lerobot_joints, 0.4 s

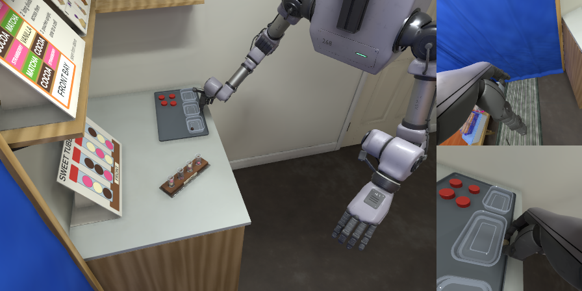R joints -27 35 75 3 -64 149, 162 -643 22, 26 -11 -96, -68 -73 -11, 3, tips 15 34 124, 22 59 126, 5 44 70, -11 40 62, -27 38 56. L joints 4 14 127 11 -93 8, 457 313 314, 0 0 -100, -100 0 0, 96, tips 15 12 123, 26 -105 124, 5 -106 125, -16 -106 122, -40 -102 103. Torso joints 779. Base. Camera 1023 393 1040, -50 -52 -70, -72 69 0
{"right_j1.pos": -27.2, "right_j2.pos": 35.2, "right_j3.pos": 75.3, "right_j4.pos": 3.4, "right_j5.pos": -63.8, "right_j6.pos": 149.1, "right_grip.pos": 3, "right_thumb_x.pos": 14.5, "right_thumb_y.pos": 33.7, "right_thumb_z.pos": 124.4, "right_index_x.pos": 21.5, "right_index_y.pos": 59.3, "right_index_z.pos": 125.6, "right_middle_x.pos": 5.0, "right_middle_y.pos": 43.6, "right_middle_z.pos": 69.9, "right_ring_x.pos": -11.4, "right_ring_y.pos": 40.1, "right_ring_z.pos": 61.7, "right_little_x.pos": -27.1, "right_little_y.pos": 37.7, "right_little_z.pos": 56.1, "left_j1.pos": 3.6, "left_j2.pos": 13.6, "left_j3.pos": 127.1, "left_j4.pos": 11.3, "left_j5.pos": -92.9, "left_j6.pos": 8.2, "left_grip.pos": 100, "left_thumb_x.pos": 15.0, "left_thumb_y.pos": 12.0, "left_thumb_z.pos": 123.1, "left_index_x.pos": 25.9, "left_index_y.pos": -105.4, "left_index_z.pos": 124.4, "left_middle_x.pos": 5.0, "left_middle_y.pos": -106.2, "left_middle_z.pos": 125.3, "left_ring_x.pos": -16.1, "left_ring_y.pos": -106.3, "left_ring_z.pos": 121.7, "left_little_x.pos": -39.7, "left_little_y.pos": -102.0, "left_little_z.pos": 103.2, "t1.pos": 779.1, "forward.pos": 0.0, "left.pos": 0.0, "turn_left.pos": 0.0}

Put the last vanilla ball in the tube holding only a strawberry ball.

{"right_j1.pos": -31.0, "right_j2.pos": 38.5, "right_j3.pos": 81.6, "right_j4.pos": 6.2, "right_j5.pos": -66.9, "right_j6.pos": 151.2, "right_grip.pos": 0, "right_thumb_x.pos": 15.7, "right_thumb_y.pos": 39.2, "right_thumb_z.pos": 123.0, "right_index_x.pos": 21.5, "right_index_y.pos": 54.3, "right_index_z.pos": 124.6, "right_middle_x.pos": 5.0, "right_middle_y.pos": 43.6, "right_middle_z.pos": 67.5, "right_ring_x.pos": -11.4, "right_ring_y.pos": 40.5, "right_ring_z.pos": 60.5, "right_little_x.pos": -27.1, "right_little_y.pos": 38.2, "right_little_z.pos": 54.7, "left_j1.pos": 3.6, "left_j2.pos": 13.6, "left_j3.pos": 127.1, "left_j4.pos": 11.4, "left_j5.pos": -92.9, "left_j6.pos": 8.2, "left_grip.pos": 100, "left_thumb_x.pos": 15.0, "left_thumb_y.pos": 11.9, "left_thumb_z.pos": 123.1, "left_index_x.pos": 25.9, "left_index_y.pos": -105.4, "left_index_z.pos": 124.4, "left_middle_x.pos": 5.0, "left_middle_y.pos": -106.2, "left_middle_z.pos": 125.3, "left_ring_x.pos": -16.1, "left_ring_y.pos": -106.3, "left_ring_z.pos": 121.7, "left_little_x.pos": -39.7, "left_little_y.pos": -102.0, "left_little_z.pos": 103.2, "t1.pos": 779.2, "forward.pos": 0.0, "left.pos": -0.1, "turn_left.pos": 0.0}
